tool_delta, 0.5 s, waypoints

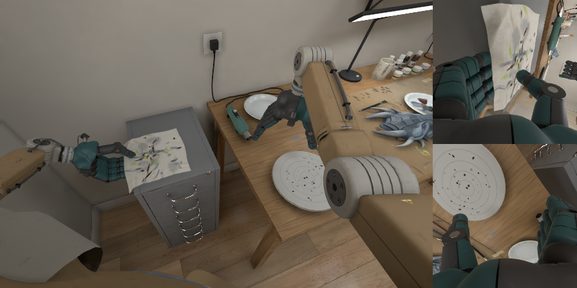R 240 514 489, 0 100 0, -91 0 42, 156, tips 0 -96 181, 43 93 184, 14 93 184, -14 93 184, -43 93 184. L -368 670 490, 77 57 28, 54 -82 20, 48, tips 0 39 181, 43 -35 184, 14 -35 184, -14 -35 184, -43 -35 184. Camera 678, 0 75 66, 100 0 0

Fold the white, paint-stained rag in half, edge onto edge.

R500500500 L501501494500500500481t500490500i500509500m500509500r500509500l500509500
